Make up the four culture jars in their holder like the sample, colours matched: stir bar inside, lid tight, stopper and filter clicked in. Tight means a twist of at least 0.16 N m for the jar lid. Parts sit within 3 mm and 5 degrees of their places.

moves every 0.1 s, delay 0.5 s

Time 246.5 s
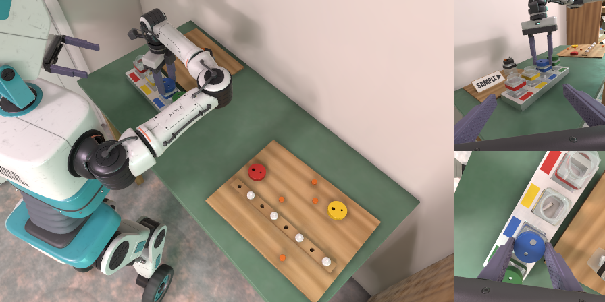C558 R450730462500600500548500588057e495665402 L383721485597521490490500400128e265682443

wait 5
R500501500
hold
hold
R500501500499501500504
hold
R500501500500501500500
hold
hold
hold
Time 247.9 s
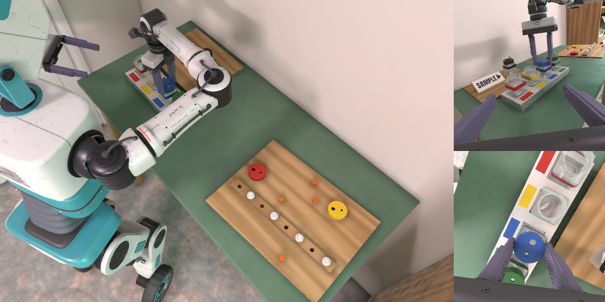C558 R450730462500600500552500586056e495665402 L383721485597521490490500400128e265682443

hold
R500501500500503500500
R500501500500506500500
R500501500500509500500
R500501500500511500500
R500501500500508500500
hold
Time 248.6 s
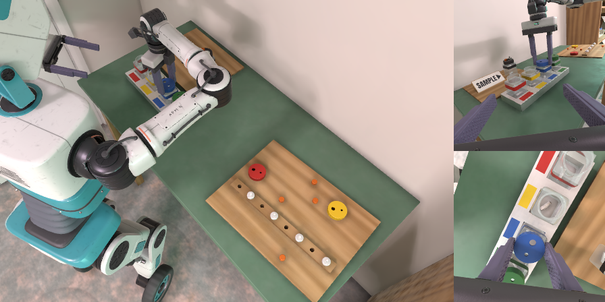C558 R450730462500600500552500585056e494665402 L383721485597521490490500400128e265682443

hold
R500501500500501500514
R500501500500501500512
hold
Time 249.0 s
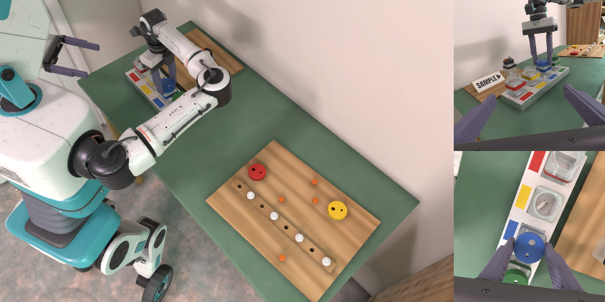C558 R450730462500600500561500579056e494665402 L383721485597521490490500400128e265682443

hold
hold
hold
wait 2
R500492500
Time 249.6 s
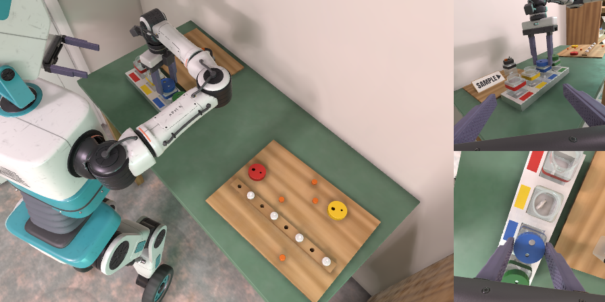C558 R450731462500600500562500579069e494665402 L383721485597521490490500400128e265682443

R500485499
R501481498
R502481497500498500500
R505486495500495500500
R506493493500493500500
R509498490500490500500
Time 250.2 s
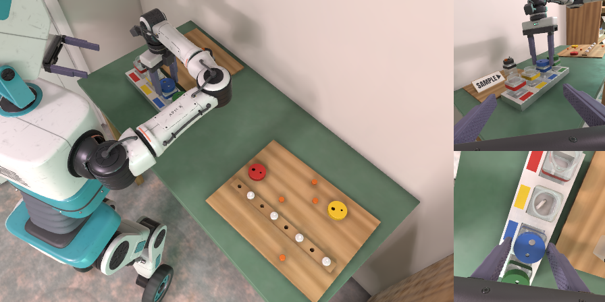C558 R450730462500600500562500578068e494665402 L383721485597521490490500400128e265682443

R512500487499486500500
R514501485499484500500
R515500485500483500500
R516500485500482500500
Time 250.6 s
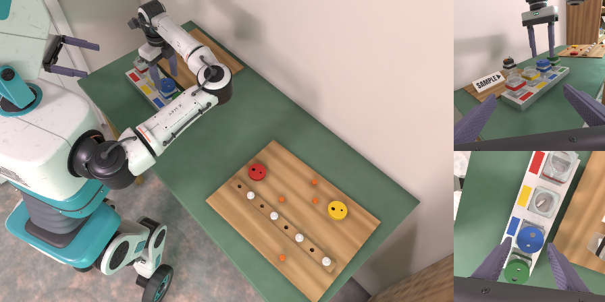C558 R451722461500600500560500580068e495661401 L383721485597521490490500400128e265682443

R516500485500482500500
R517499486500482500500
R517498485499482500500
R517499484499483500500
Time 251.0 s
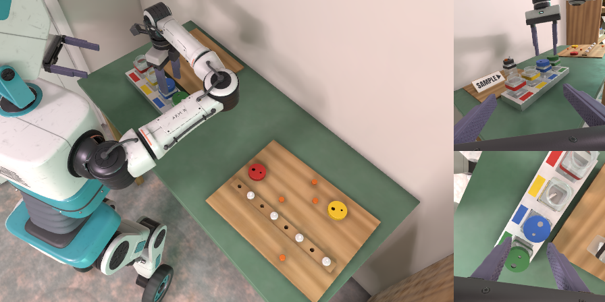C558 R456722456500600500543500590068e500662395 L383721485597521490490500400128e265682443

R516501483500483500500
R515502483500482500500
R515502483500482500500
R516501483499482500500
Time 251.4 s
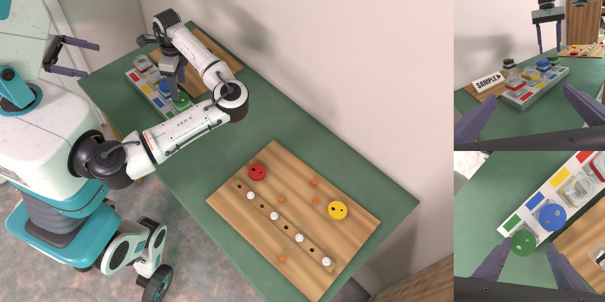C558 R463721449500600501517499599068e505663387 L383721485597521490490500400128e265682443

R517500483499483500500e507499479
R519500483500483500500
R521500482500482500500
R523501481500482500500
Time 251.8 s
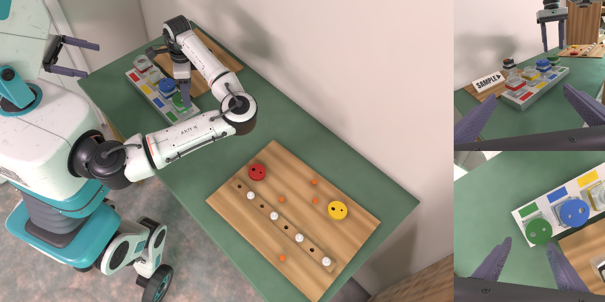C558 R470722442500600501490499599068e510664379 L383721485597521490490500400128e265682443

R525502480500482499500
R527502478500482499500
R529502476499482500500
R531502475499483500500
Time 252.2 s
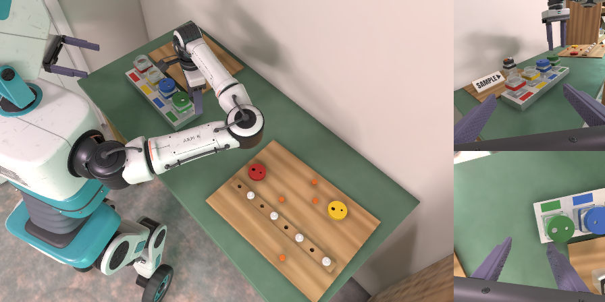C558 R478722435500600500464500593068e513665369 L383721485597521490490500400128e265682443

R531502475500483500500
R531502476500482500500
R531502477500482499500
R531503476500482499500
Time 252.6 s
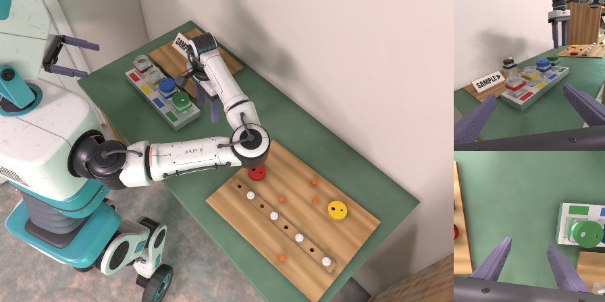C558 R488722426500600501439500580068e515667356 L383721485597521490490500400128e265682443

R531504476500482500500
R531505477499482500500
R531506479499482500500
R531505478500482499500
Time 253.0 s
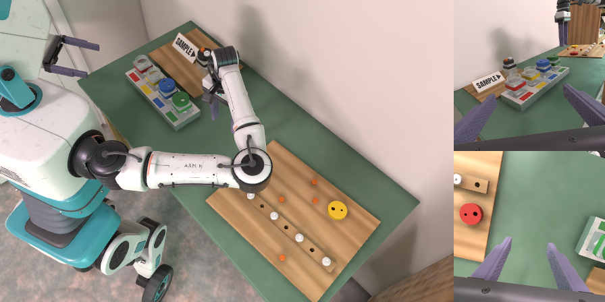C558 R502723415499600500421499561068e516669342 L383721485597521490490500400128e265682443

R530504476500482499500
R529504475500482500500
R529504475500482500500
R530504475500482499500
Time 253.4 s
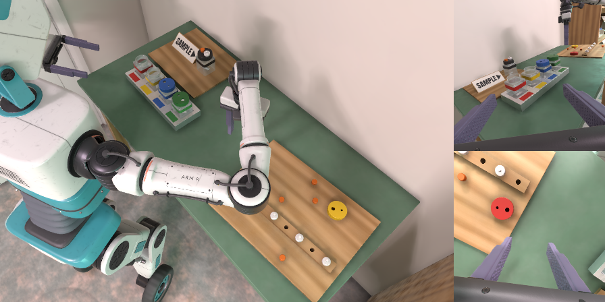C558 R516725405499600500407499537068e514670331 L383721485597521490490500400128e265682443

R531504477500482499504
R532504477500482500500
R532503477500482500500
R531504477500482499500
